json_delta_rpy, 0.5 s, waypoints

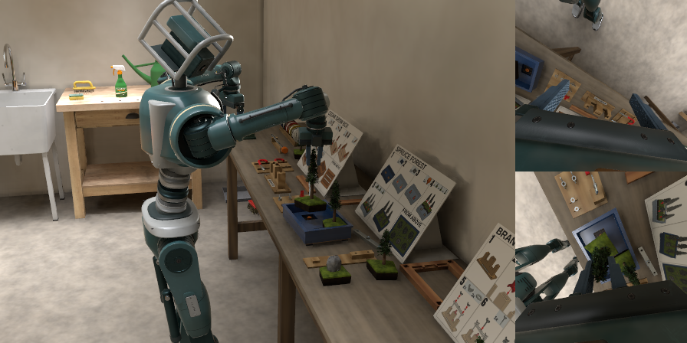R 476 -1 250, 3 14 -99, 97 -24 -1, 25. L 269 329 314, 0 0 -100, -29 96 0, 110. Base. Camera -241 -1736 877, 27 90 -34, 96 -28 0

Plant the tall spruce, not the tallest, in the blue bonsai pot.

{"right": {"position": {"x": 44.5, "y": 42.9, "z": -6.2}, "rotation": {"roll": -0.2, "pitch": -0.5, "yaw": -9.1}, "grip": 0.00}, "left": {"position": {"x": -0.1, "y": -0.1, "z": 0.1}, "rotation": {"roll": -0.1, "pitch": 0.0, "yaw": 0.0}}, "base": {"forward": -0.1, "left": 0.1, "turn_left": 0.0}}
